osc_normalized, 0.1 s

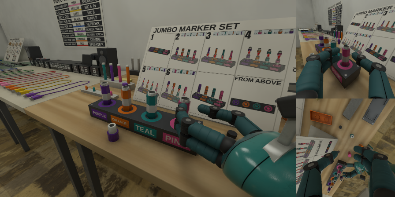R 504 -74 242, 0 0 -100, -76 -65 0, 39, tips 0 -29 145, 12 28 146, -12 28 146. L 376 117 90, 49 87 -2, 87 -49 1, 29, tips 0 24 145, 12 -22 146, -12 -22 147. Base. Head 40 25. Camera 174 59 206, 70 58 -42, 64 -77 0

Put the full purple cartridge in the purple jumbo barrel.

[0.000, 0.000, 0.000, 0.000, 0.000, 0.000, 0.37, 0.000, 0.000, 0.000, 0.000, 0.000, 0.000, 0.000, 0.000, 0.000, 0.001, 0.018, 0.081, -0.070, 0.012, -0.001, 0.39, 0.000, 0.000, 0.000, 0.000, 0.000, 0.000, 0.000, 0.000, 0.000, 0.000, 0.000, 0.000, 0.000, 0.000]
